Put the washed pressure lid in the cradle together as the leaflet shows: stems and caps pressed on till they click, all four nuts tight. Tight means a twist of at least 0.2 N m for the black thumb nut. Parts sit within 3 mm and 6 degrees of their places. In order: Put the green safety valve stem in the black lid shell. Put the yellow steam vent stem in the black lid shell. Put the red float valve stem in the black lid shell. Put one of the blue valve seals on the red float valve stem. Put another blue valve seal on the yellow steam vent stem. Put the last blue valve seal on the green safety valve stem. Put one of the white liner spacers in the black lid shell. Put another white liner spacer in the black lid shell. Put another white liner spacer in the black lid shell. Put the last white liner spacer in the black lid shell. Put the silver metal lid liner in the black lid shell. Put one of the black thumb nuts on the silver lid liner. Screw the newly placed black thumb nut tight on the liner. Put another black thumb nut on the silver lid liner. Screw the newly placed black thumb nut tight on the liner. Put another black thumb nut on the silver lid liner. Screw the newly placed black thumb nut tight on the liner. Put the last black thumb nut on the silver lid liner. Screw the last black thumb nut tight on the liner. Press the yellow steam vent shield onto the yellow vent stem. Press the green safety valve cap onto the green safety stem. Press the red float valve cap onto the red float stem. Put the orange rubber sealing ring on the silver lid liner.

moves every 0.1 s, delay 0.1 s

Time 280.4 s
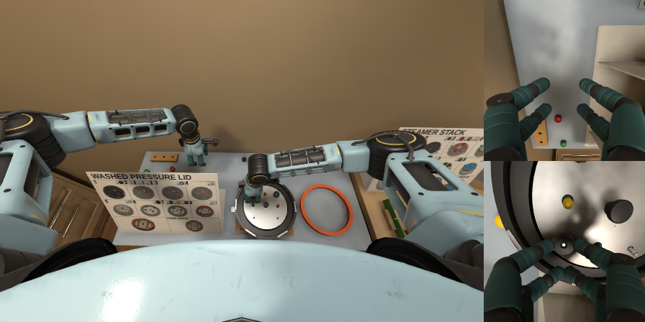C561 R503658302492600499504500400020t519481630i519517630m481506627r481493627e579574294 L453641335500600500496500400034t518525631i519475631m481475631r481525631e396557292 E500560

R505500509500573500500t500515494i500479490m500490494r500511494
R507500508500574500500t500517493i500475488m500487492r500513492
R509500506500574500500t500519492i500472486m500484491r500516491
R510500504500574500500t500521490i500469482m500481488r500519488
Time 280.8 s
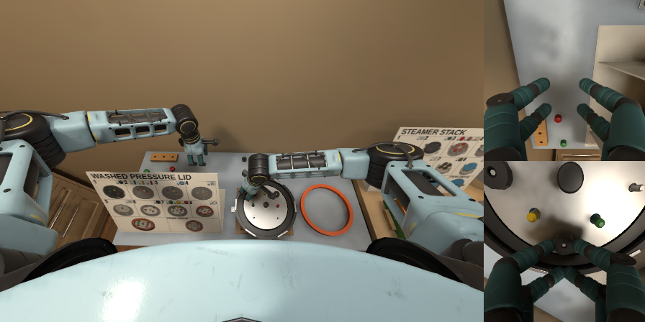C561 R505658306494600505434499425019t518482630i519517630m481505626r481494626e580579291 L453641335500600500496500400034t518525631i519475631m481475631r481525631e396557292 E500560

R511500502501574500500t500522489i500467481m500480487r500520487
R511500500501571499500t500511496i500482493m500490495r500510495e501515488
R511500498500567499500t500499500i500500501m500501500r500499500
R507499498500541500500t500497500i500502500m500502500r500498500
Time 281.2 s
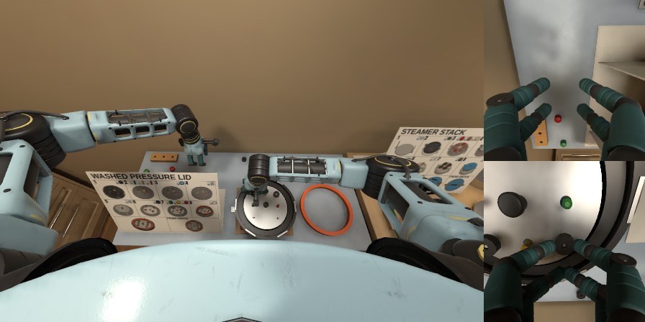C561 R508658307500600508400500504019t518483630i519518630m481505626r481494626e581586286 L453641335500600500496500400034t518525631i519475631m481475631r481525631e396557292 E500560

R501499499500501500500t500496500i500504499m500504500r500496500
R495499500501463500500t500497500i500503499
R491499500501440500500t500499500
R490499498500431500500m500507502r500493502
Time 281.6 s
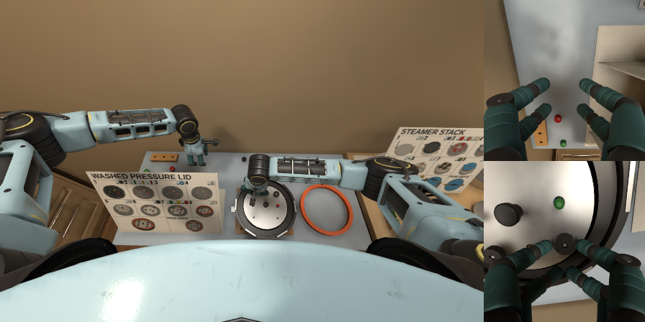C561 R508658307501600508401500512028t518478630i519522630m481509626r481490626e581587286 L453641335500600500496500400034t518525631i519475631m481475631r481525631e396557293 E500560

R490499496500428500500t500499501i500501501m500510504r500490504e497481515
R491499494500427500500m500511504r500490504e496480515
R493499492500426500500m500508503r500492503
R495499490500426500500m500505501
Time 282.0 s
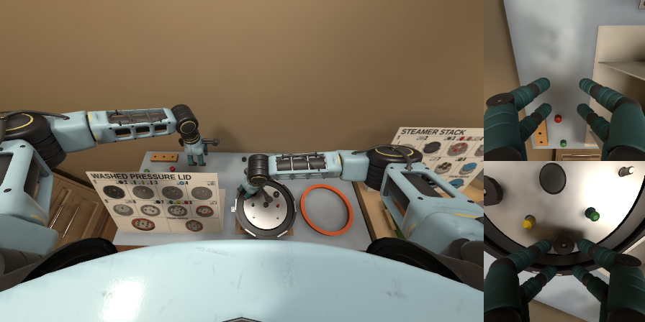C561 R505658306494600506427500432030t518477631i519523631m481519630r481481630e580581290 L453641335500600500496500400034t518525631i519475631m481475631r481525631e396557293 E500560

R497500489500426500500
R499500489500429500500t501504500i500495500m500496500r500504500
R501501490500434500500m500496500
Rt500504500i500495500m500496500r500505500
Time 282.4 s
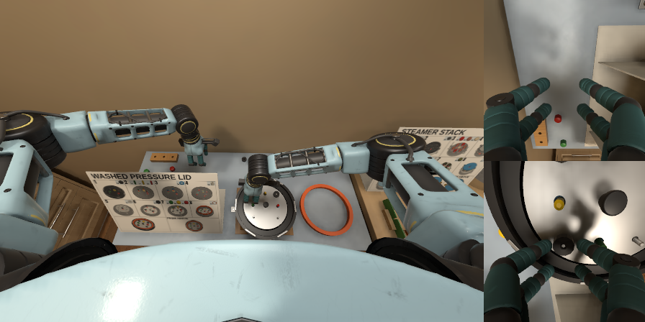C561 R504658303492600501495500400028t518478631i519522631m481521631r481479631e579575294 L453641335500600500496500400034t518525631i519475631m481475631r481525631e396557292 E500560

R500501499499499500500t500501500i500499500m500500501r500501500
R499500504500537500500t500509497i500486495m500487495r500513495
R500500507500560500500t500518492i500472487m500474487r500526487e503512493
R502500508500570500500t500524488i500464479m500467480r500532480
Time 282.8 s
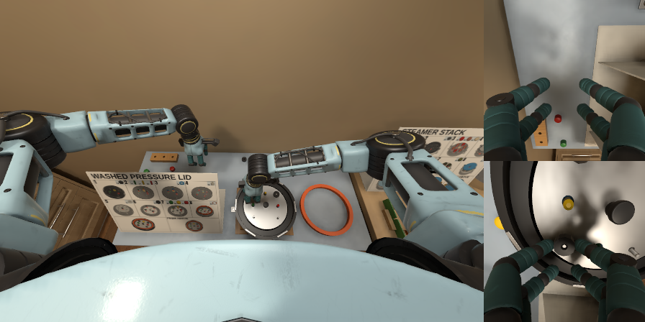C561 R504658303492600499503500400022t519481631i519519631m481512629r481489629e578574295 L453641335500600500496500400034t518525631i519475631m481475631r481525631e396557292 E500560

R504499509500573500500m500478486r500522486
R506499507500574500500t500524489i500464479m500478487r500521487
R508499506501574500500
R509499504501574500500
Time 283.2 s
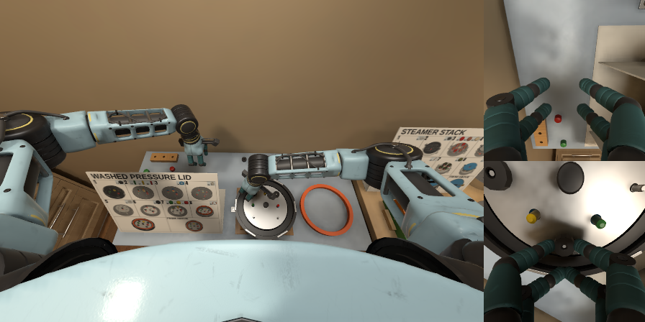C561 R505658305494600505433499426019t519482630i519518630m481505626r481495626e580579291 L453641335500600500496500400034t518525631i519475631m481475631r481525631e396557292 E500560

R510498502501574500500e502516488
R511498500500571500500t500512496i500480492m500489494r500512494e501514489
R510498498500566500500t500499500i500499500m500500499r500500499
Rt500498500i500502500m500502500r500498500
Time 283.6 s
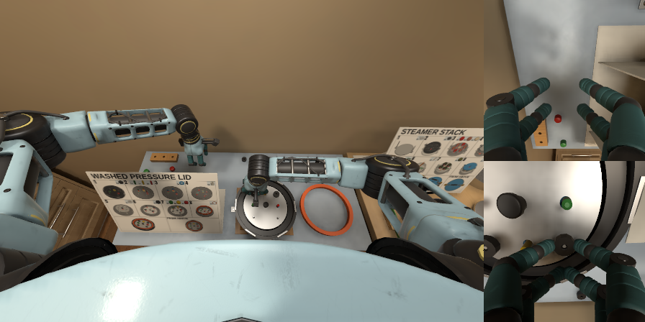C561 R509658307501600508401500514020t519482630i519518631m481505627r481494627e581585286 L453641335500600500496500400034t518525631i519475631m481475631r481525631e396557292 E500560

R500498499500501500500t500496500i500504500m500504500r500496500
R495497500500463500500
R492498500500440500500
R490499498500430500500t500501500m500509502r500491502
